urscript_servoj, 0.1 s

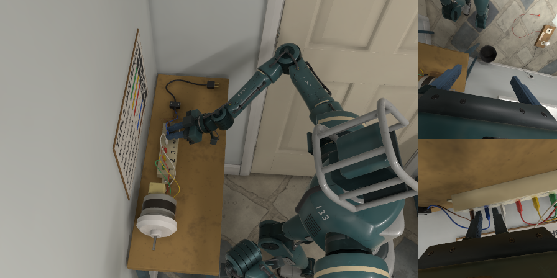R joints 95 68 -116 113 16 -42 88, 573 -323 50, 86 0 -50, 0 100 0, 24. L joints -18 128 46 117 132 -91 49, 336 247 260, 0 0 -100, 0 100 0, 110. Torso joints 325. Base. Camera 406 554 1405, 2 -54 -84, -100 -6 2
servoj([1.6573, 1.1861, -2.0280, 1.9689, 0.2748, -0.7327, 1.5312]) # right
rq_move(200) # right
servoj([-0.3183, 2.2412, 0.8051, 2.0381, 2.3049, -1.5880, 0.8544]) # left
rq_move(0) # left
set_torso([0.325])
set_base([0.000, 0.000, 0.0000])

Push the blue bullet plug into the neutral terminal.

servoj([1.6641, 1.2041, -2.0274, 1.9941, 0.2789, -0.7428, 1.5222]) # right
servoj([-0.3176, 2.2405, 0.8052, 2.0390, 2.3050, -1.5882, 0.8550]) # left
